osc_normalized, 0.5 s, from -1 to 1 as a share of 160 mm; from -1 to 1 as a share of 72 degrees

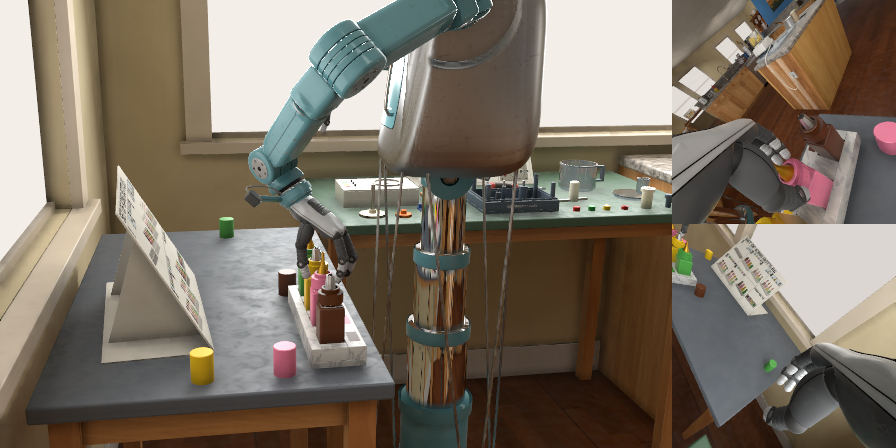R 299 -449 278, 0 0 -100, 87 50 0, 35, tips 16 22 124, 21 72 126, 4 72 125. L 258 337 132, 0 0 -100, 94 -34 0, 45, tips 20 -15 125, 21 -76 126, 4 -75 125. Base. Camera 233 1664 588, 0 -96 -26, -100 -1 1

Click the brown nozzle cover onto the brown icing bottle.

[0.000, 0.000, 0.000, 0.000, 0.000, 0.000, 0.27, 0.000, 0.000, 0.000, 0.000, 0.000, 0.000, 0.000, 0.000, 0.000, 0.067, -0.072, 0.356, -0.001, -0.004, 0.080, -0.12, -0.012, -0.013, 0.000, 0.000, 0.000, 0.000, 0.000, 0.000, 0.000, 0.000, 0.000, 0.000]
